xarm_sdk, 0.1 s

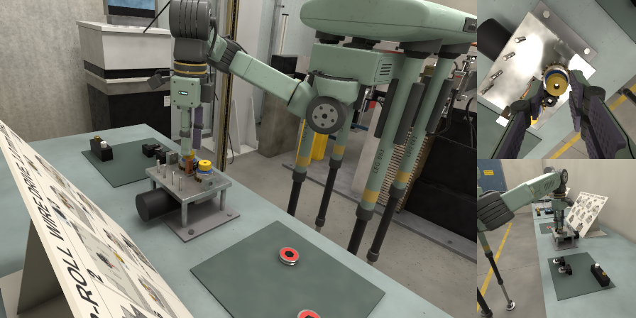R 655 -52 138, 0 0 -100, -73 -68 1, 30. Base. Camera 958 459 390, -60 -68 -43, -77 63 9
arm.set_servo_cartesian([654.7, -51.6, 138.3, 179.7, -0.1, -47.1])
arm.set_gripper_position(216)
base.move(0.0, 0.0, 0.0)

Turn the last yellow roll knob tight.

arm.set_servo_cartesian([654.5, -51.4, 138.4, 179.7, -0.1, -21.9])
base.move(-0.1, 0.1, 0.0)
